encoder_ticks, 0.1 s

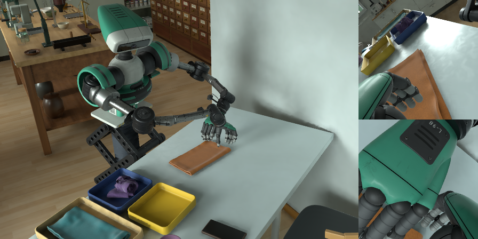R joints 76 2 -79 62 79 -61 -28, 516 143 52, -1 -12 -99, 13 98 -12, 49, tips 15 15 124, 21 79 125, 4 79 125, -13 80 121, -27 81 109. L joints 45 57 -50 101 106 -69 -72, 424 159 51, -2 -15 -99, 13 98 -15, 49, tips 15 -15 124, 21 -79 125, 4 -79 125, -12 -80 122, -28 -82 110. Torso joints 230. Base. Camera 1377 -1274 1075, -55 69 -47, 80 60 -6
2910,2069,1145,2749,2946,1359,1731,49,15,15,124,21,79,125,4,79,125,-13,80,121,-27,81,109,2560,2694,1475,3193,3254,1262,1226,49,15,-15,124,21,-79,125,4,-79,125,-12,-80,122,-28,-82,110,230,0,0,2048

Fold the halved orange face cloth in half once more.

2904,2060,1141,2731,2945,1363,1722,48,15,15,124,21,78,125,4,79,125,-13,80,121,-27,81,109,2564,2692,1453,3179,3271,1281,1201,50,15,-14,124,21,-80,125,4,-79,125,-12,-80,122,-28,-82,110,229,0,0,2048
